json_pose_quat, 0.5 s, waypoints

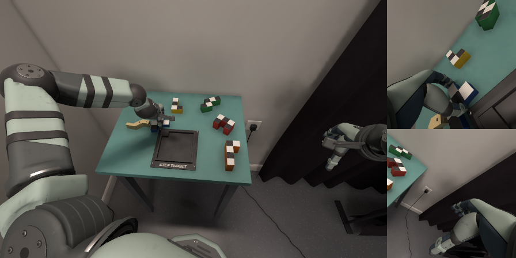R 466 -191 1080, 0 0 -100, 100 0 0, 81, tips 13 -10 103, 18 89 104, 3 90 105, -11 90 102. L 521 366 870, 0 0 -100, -92 -39 0, 47, tips 15 -9 105, 18 -68 107, 3 -68 107, -8 -34 56. Base. Head 24 53. Camera 122 31 1464, 55 25 -80, 40 -91 0
{"right": {"position": [0.466, -0.191, 1.080], "rotation": [0.000, -0.707, -0.707, 0.001], "gripper": 0.081, "thumb": [0.013, -0.010, 0.103], "index": [0.018, 0.089, 0.104], "middle": [0.003, 0.090, 0.105], "ring": [-0.011, 0.090, 0.102]}, "left": {"position": [0.521, 0.366, 0.870], "rotation": [0.001, 0.834, -0.551, 0.001], "gripper": 0.047, "thumb": [0.015, -0.009, 0.105], "index": [0.018, -0.068, 0.107], "middle": [0.003, -0.068, 0.107], "ring": [-0.008, -0.034, 0.056]}, "base": [0.000, 0.000, 0.000], "head": [0.417, 0.918]}

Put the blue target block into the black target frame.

{"right": {"position": [0.466, -0.190, 1.080], "rotation": [0.001, -0.707, -0.707, 0.001]}, "left": {"position": [0.519, 0.364, 0.878], "gripper": 0.032, "thumb": [0.015, -0.022, 0.103], "index": [0.018, -0.061, 0.107], "middle": [0.003, -0.064, 0.107]}}
